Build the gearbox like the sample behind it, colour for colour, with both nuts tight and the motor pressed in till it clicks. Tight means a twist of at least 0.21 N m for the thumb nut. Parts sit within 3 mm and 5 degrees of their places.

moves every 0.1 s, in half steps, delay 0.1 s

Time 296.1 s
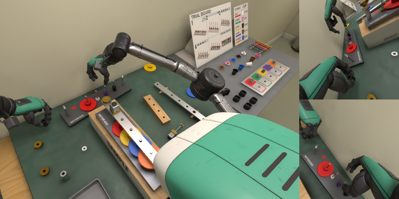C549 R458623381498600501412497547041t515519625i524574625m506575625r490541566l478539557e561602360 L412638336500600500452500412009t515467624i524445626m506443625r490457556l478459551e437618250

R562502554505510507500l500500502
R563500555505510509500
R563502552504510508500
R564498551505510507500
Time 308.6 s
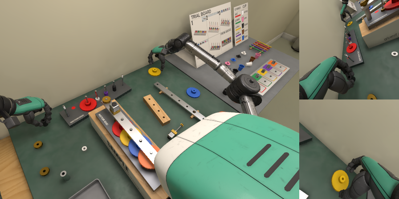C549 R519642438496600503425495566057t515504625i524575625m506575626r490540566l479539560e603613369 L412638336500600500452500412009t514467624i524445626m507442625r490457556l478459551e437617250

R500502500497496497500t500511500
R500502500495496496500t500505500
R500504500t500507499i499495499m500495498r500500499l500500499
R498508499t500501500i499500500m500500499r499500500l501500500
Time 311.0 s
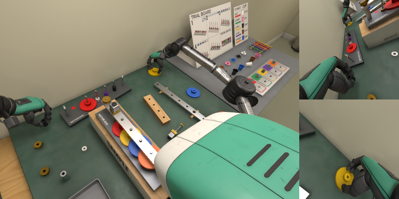C549 R519651439500600500423500563042t515518625i524575625m506575625r490540567l478539560e600616369 L412638336500600500452500412009t515467624i524444626m506443625r490457556l478459551e437617250

hold
Rt499500500 Lt500489497
hold
hold
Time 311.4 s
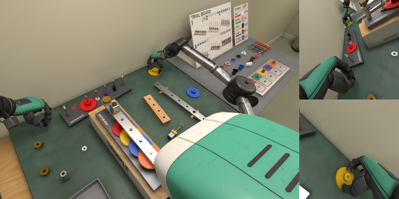C549 R519651439500600500423500563042t515519625i524575625m506575625r490540567l478539560e600616369 L412638336500600500452500412009t515467624i524444626m506443625r490457556l478459551e437617250

R500504500t500505500i500495500m500495500
hold
Ri500495500
Rt500505500i500495500m500495500
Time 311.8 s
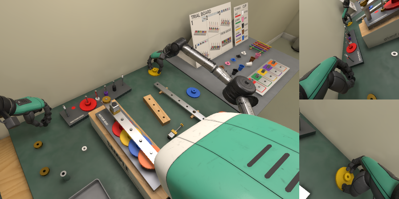C549 R519651438500600500423500563037t515520625i524571625m506572625r490540567l478539560e600616369 L412638336500600500452500412009t515467624i524444626m506443625r490457556l478459551e437617250

Rt500505500i500495500m500495500
Rt500505500i500495500m500495500
R500504500t500505500i500495500m500495500
Rt500506500i500500499m500495500
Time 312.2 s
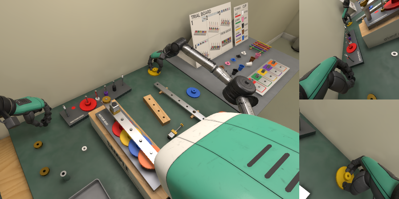C549 R519651438500600500423500563027t515525625i524566625m506566625r490540567l478539560e600616369 L412638336500600500452500412009t515467624i524444626m506443625r490457556l478459551e437617250

Rt500507500i500501500m500499500
Rt500507500i500501500m500501500
Rt500507499
Rt500508499
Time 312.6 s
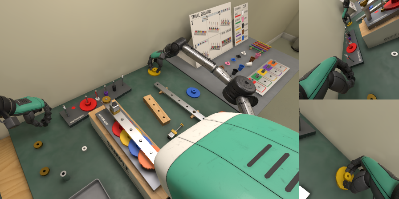C549 R519650439500600500423500563022t515529625i524567626m506565626r490540567l478539560e600616369 L412638336500600500452500412009t515467624i524444626m506443625r490457556l478459551e437617250

Lt500490497
R500504500t500503499i500498499m500498499
Rt500505498i499495499m500495498r500500498l500500498
R501502498t501508497i499494499m500494498r500500497l501500497
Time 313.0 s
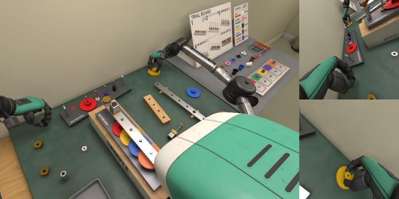C549 R519650438500600500423500563018t515533625i524567625m506566626r490540567l478539560e600616369 L412638336500600500452500412009t514467624i524444626m506443625r490457556l478459551e437617250

R501498498
R501494498r500500497l501501497
R501492498r500500497
R501490498l501500498
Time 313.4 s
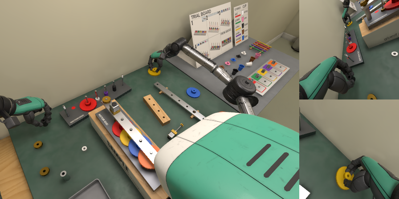C549 R519650438500600500423500563017t515533624i524565626m507564625r490540563l479539557e601616369 L412638336500600500452500412009t514467624i524444626m506443625r490457556l478459551e437617250

R500488497r500500497l500500498
R500488497
R501488498r500500497l500500498
R501490498
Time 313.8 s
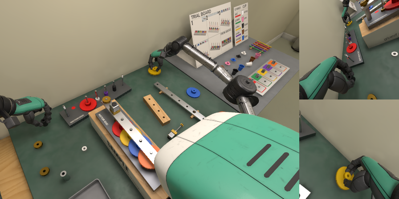C549 R520648438500600500423500563017t515533624i524566626m507564625r490540560l479540554e601615369 L412638336500600500452500412009t514467624i524444626m506443625r490457556l478459551e437617250

R498490499r500501497l500501498
R500492500
R501494498
R501496498
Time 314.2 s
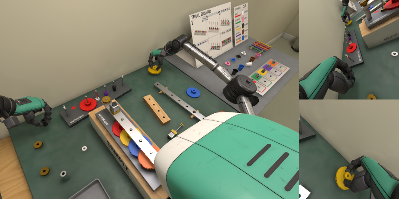C549 R519646438500600500423500563017t515533624i524566626m507564625r490541557l479541552e600614369 L412638336500600500452500412009t514467624i524444626m506443625r490457556l478459551e437617250

R501496498t500508498r499501499l500501499
hold
hold
hold
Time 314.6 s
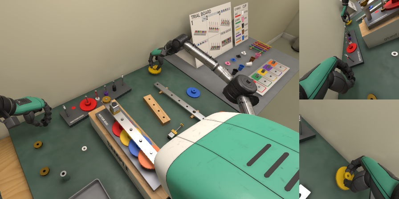C549 R520646438500600500423500563017t515533624i524565626m507564625r490542556l478542551e601614369 L412638336500600500452500412009t514467624i524444626m506443625r490457556l478459551e437617250

R500496500
R500494497
R498490493
R499486492
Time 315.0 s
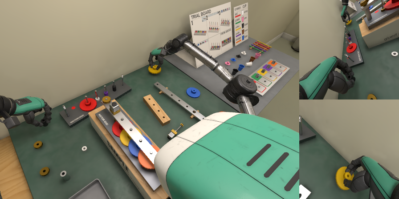C549 R519645437500600500423500563017t515533624i524565626m507564625r490542556l478542551e601614369 L412638336500600500452500412009t514467624i524444626m506443625r490457556l478459551e437617250

R498482490e504486498
R495478488 Lt499490497
R491472482
R488468480
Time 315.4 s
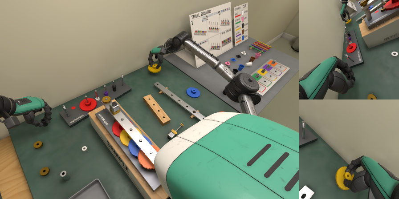C549 R519641435500600500423500563017t515533624i524565626m507564625r490542556l478542551e601612369 L412638336500600500452500412009t514467624i524445626m506443625r490457556l478459551e437617250

R485468477501498498500
R479470472500496500500
R473472467500494500500
R465474463500492500500
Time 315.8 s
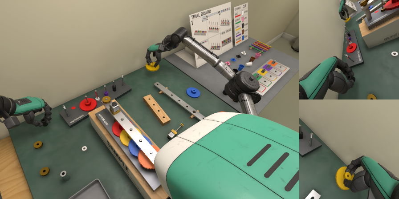C549 R515635430500600500421500562017t515533624i524565626m507564625r490542556l478542551e600610369 L412638336500600500452500412008t513467624i524445626m506442625r490457556l478459551e437617250

R460474461500492500500 Lt502491498
R458474460500492500500
R458474460500490500500
R456474459500490500500e476484498
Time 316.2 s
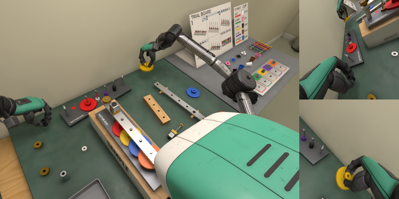C549 R504628420500600500417500556017t515533624i524565626m507564625r490542556l478542551e595607369 L412638336500600500452500412009t513468624i524445626m506443625r490457556l478459551e437617250

R456474459500492500500
R455476460500492500500
R456478459499492502500
R458482457499494502500
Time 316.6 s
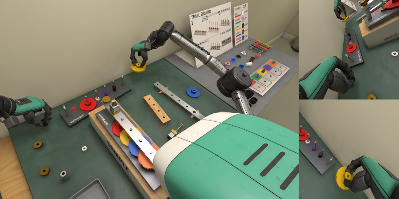C549 R496624413500600500414500551017t515533624i524565626m507564625r490542556l478542551e590605368 L412638336500600500452500412009t513468624i524445626m506443625r490457556l478459551e437617250

R455486457500496500500
R452492457e468486492
R449496458
R451496456
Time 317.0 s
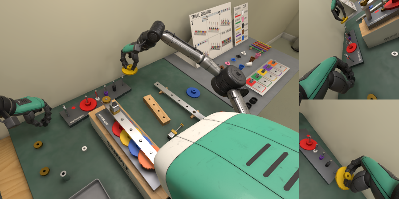C549 R484621402500600500413500549017t515533624i524565626m507564625r490542556l478542551e581602366 L412638336500600500452500413009t513468624i524445626m506443625r490457556l478459551e437616250

R451504459m499497499r500501500
R450502461
R448500459
R451496459
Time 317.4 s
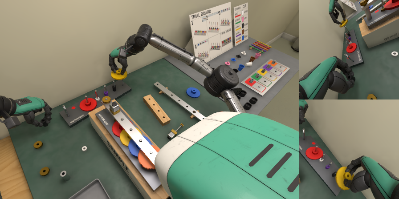C549 R474622394500600500413500549017t515533624i524565626m506564625r490542556l478542551e575601365 L412639336500600499452499412009t513468624i524445626m506443625r490457556l478459551e437617250

R452496457e464488483
R452498457
R455500457
R455498457
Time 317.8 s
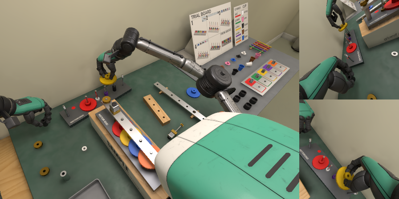C549 R462622384500600500413500549017t515533624i524565626m506564625r490543556l478542551e563599360 L412639336500600500452500412009t513468624i524445626m506443625r490457556l478459551e437617250

R458498463
R462500468
R471504476
R480510483
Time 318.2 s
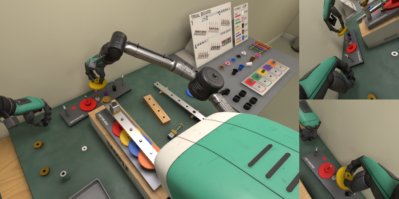C549 R454622378500600500413500549017t515533624i524565626m506564625r490543556l478542551e557599357 L412638336500600500452500412009t513468624i524445626m506443625r490457556l478459551e437617250

R488516490
R495518493
R498518496
R501514498e506500505
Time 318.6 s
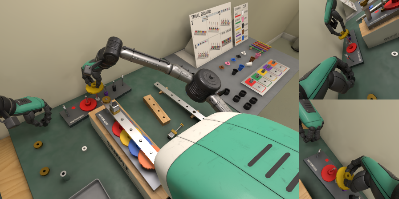C549 R452626376500600500413500549017t515533624i524565626m506564625r490543556l478542551e555600356 L412638336500600500452500412009t513468624i524445626m506443625r490457556l478459551e437617250

R503508500t499508498i499495498m501497499
R502504501
Lt502490497
hold
